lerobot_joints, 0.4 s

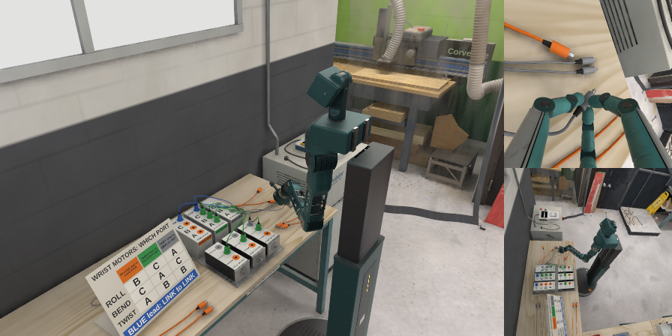R joints 38 3 98 21 -64 84, 440 -301 59, 23 -63 -74, -78 -57 25, 11, tips 0 -16 152, 8 5 149, -14 8 152. Torso joints 752. Base. Camera -559 1183 1252, 56 -67 -48, -78 -63 -2
{"j1.pos": 37.8, "j2.pos": 3.5, "j3.pos": 98.2, "j4.pos": 21.2, "j5.pos": -63.5, "j6.pos": 83.5, "grip.pos": 7, "thumb_x.pos": 0.0, "thumb_y.pos": -15.7, "thumb_z.pos": 152.1, "index_x.pos": 8.2, "index_y.pos": 4.8, "index_z.pos": 148.7, "middle_x.pos": -13.6, "middle_y.pos": 7.9, "middle_z.pos": 151.6, "t1.pos": 752.2, "forward.pos": 0.0, "left.pos": 0.0, "turn_left.pos": 0.0}

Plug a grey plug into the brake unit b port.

{"j1.pos": 35.5, "j2.pos": 9.5, "j3.pos": 98.6, "j4.pos": 25.9, "j5.pos": -73.6, "j6.pos": 94.8, "grip.pos": 0, "thumb_x.pos": 0.0, "thumb_y.pos": -10.6, "thumb_z.pos": 150.1, "index_x.pos": 7.8, "index_y.pos": 5.2, "index_z.pos": 148.8, "middle_x.pos": -7.2, "middle_y.pos": 4.2, "middle_z.pos": 148.8, "t1.pos": 752.2, "forward.pos": -0.1, "left.pos": 0.0, "turn_left.pos": 0.0}
